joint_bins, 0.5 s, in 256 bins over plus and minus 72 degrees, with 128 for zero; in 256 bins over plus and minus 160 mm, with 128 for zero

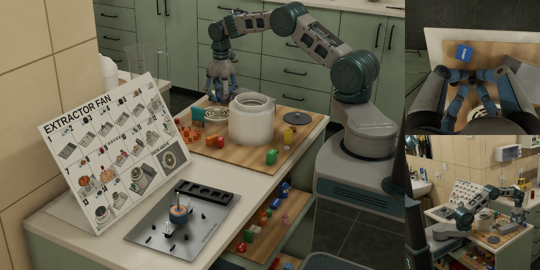R joints 54 -44 56 59 0 65 -147, 664 -225 26, 0 0 -100, -73 68 0, 28, tips 0 -24 157, 24 0 158, 0 24 157, -24 0 158. Torso joints 524. Base. Camera -175 1286 797, 46 -75 -47, -86 -51 -1

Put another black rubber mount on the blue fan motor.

128 128 128 128 128 128 128 26 128 133 128 123 128 128 128 122 128 134 128 128 128 128 128 128
